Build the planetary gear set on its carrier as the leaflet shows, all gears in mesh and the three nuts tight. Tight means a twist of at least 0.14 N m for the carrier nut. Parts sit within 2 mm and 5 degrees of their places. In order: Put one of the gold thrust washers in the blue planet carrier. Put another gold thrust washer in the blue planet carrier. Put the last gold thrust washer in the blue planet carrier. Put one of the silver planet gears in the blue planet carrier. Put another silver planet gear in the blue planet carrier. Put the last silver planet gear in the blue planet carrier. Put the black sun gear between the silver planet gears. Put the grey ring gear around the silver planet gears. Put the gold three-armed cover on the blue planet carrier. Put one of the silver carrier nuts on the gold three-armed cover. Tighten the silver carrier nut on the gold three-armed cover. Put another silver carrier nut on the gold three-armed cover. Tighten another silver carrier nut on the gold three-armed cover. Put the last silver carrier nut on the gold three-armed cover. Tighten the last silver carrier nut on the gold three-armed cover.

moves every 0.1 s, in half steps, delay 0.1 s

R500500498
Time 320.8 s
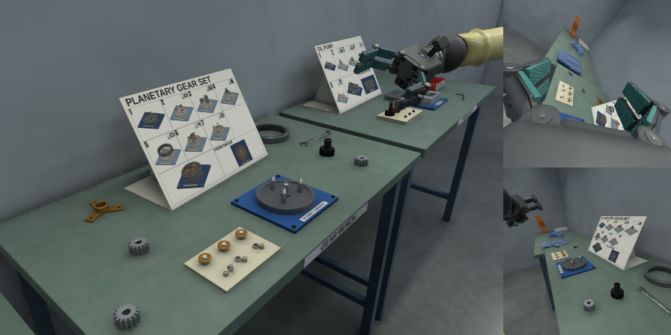C527 R567549445420513442442458570112e732529491

B505500506
B517500520
B528501533
R486506504 B531501537
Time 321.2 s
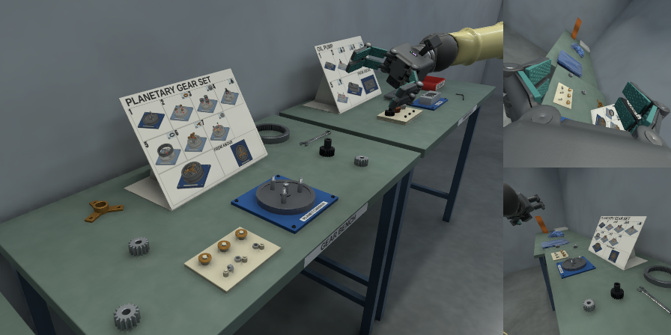C527 R555549444423513437439457567112e717529499

B523501526
hold
R515492494
hold
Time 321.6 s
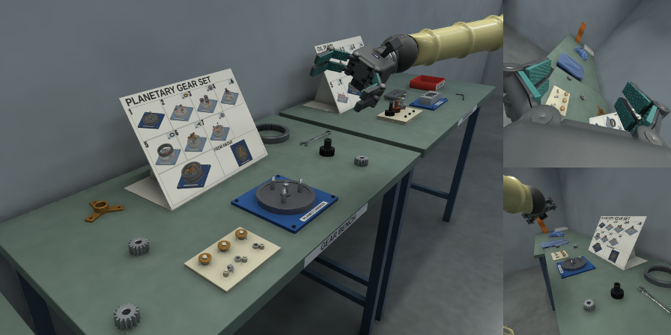C527 R545549443426513434435458563112e704529506

hold
R494502501
hold
hold
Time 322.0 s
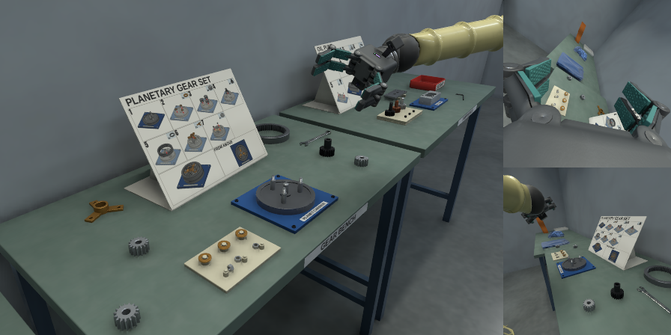C527 R545549443426513434435458563112e704529506

hold
R494514499498506498500
R489524495495512495500
R481530493495520493500
